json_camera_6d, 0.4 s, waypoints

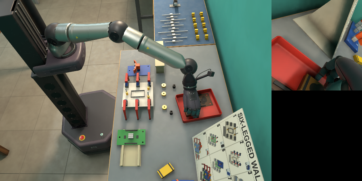R 280 102 1060, 7 57 82, 14 80 -58, 30, tips 15 16 124, 15 76 125, 6 44 71, -10 40 63, -22 40 55. Base. Camera 972, -12 -57 -81
{"arm": {"position": [0.280, 0.102, 1.060], "rotation": [0.988, -0.155, 0.025, 0.141, 0.805, -0.577], "gripper": 0.030, "thumb": [0.015, 0.016, 0.124], "index": [0.015, 0.076, 0.125], "middle": [0.006, 0.044, 0.071], "ring": [-0.010, 0.040, 0.063], "little": [-0.022, 0.040, 0.055]}, "base": [0.000, 0.000, 0.000]}

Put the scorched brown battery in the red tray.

{"arm": {"position": [0.275, 0.092, 1.035], "rotation": [0.987, -0.158, 0.028, 0.145, 0.804, -0.577], "gripper": 0.030, "thumb": [0.015, 0.016, 0.124], "index": [0.015, 0.079, 0.125], "middle": [0.007, 0.044, 0.074], "ring": [-0.010, 0.041, 0.066], "little": [-0.021, 0.040, 0.058]}, "base": [0.000, 0.000, 0.000]}
